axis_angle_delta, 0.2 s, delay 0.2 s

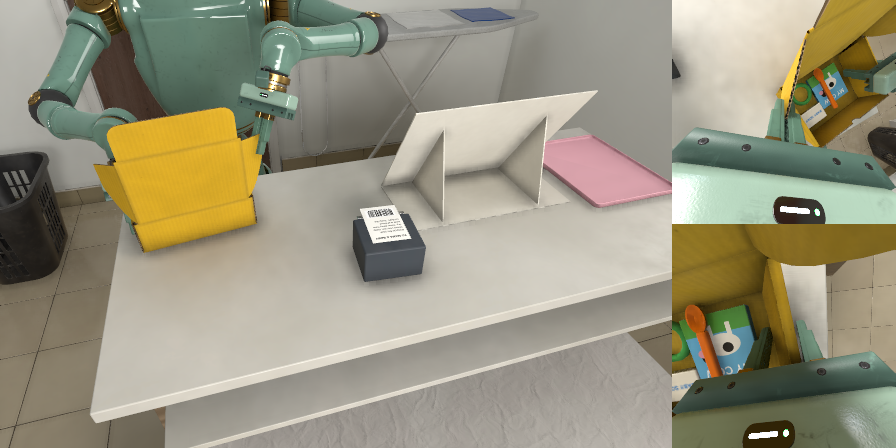R 616 -134 804, 36 8 -93, 22 -98 0, 35. L 597 132 961, 37 -32 -87, -53 -85 9, 2. Base. Camera 1430 157 1400, -77 13 -62, 17 99 -1

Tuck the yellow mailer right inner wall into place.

right position: 0.1 -0.4 -0.3; rotation: 0.90 -0.43 0.04 0.5; gripper: 2.9
left position: 0.0 0.0 0.0; rotation: -0.43 0.89 -0.15 0.1; gripper: 0.0
